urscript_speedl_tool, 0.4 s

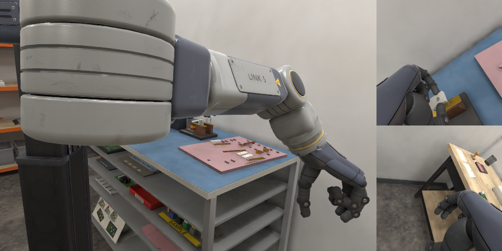R 253 253 412, 1 100 0, 100 -1 -3, 49, tips 15 14 125, 24 79 126, 6 78 125, -10 40 66, -21 40 60. L 136 317 1419, 3 100 1, -76 3 -65, 7, tips 18 -31 106, 18 -62 107, 7 -45 62, -11 -43 56, -22 -42 51. Base. Camera 428, 1 25 97, 100 -4 0

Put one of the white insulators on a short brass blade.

speedl(in_tool([0.000, 0.000, 0.000, 0.00, 0.00, 0.00]), a=5) # right
rq_move(124) # right
set_thumb([0.000, 0.000, 0.000]) # right
set_index([0.000, 0.000, 0.000]) # right
set_middle([0.000, 0.000, 0.000]) # right
set_ring([0.000, 0.000, 0.000]) # right
set_little([0.000, 0.000, 0.000]) # right
speedl(in_tool([0.000, -0.001, 0.005, 0.01, 0.01, 0.00]), a=5) # left
rq_move(255) # left
set_thumb([0.000, 0.000, 0.000]) # left
set_index([0.000, 0.000, 0.000]) # left
set_middle([0.000, 0.000, 0.000]) # left
set_ring([0.000, 0.000, 0.000]) # left
set_little([0.000, 0.000, 0.000]) # left
set_base([0.000, 0.000, 0.000])
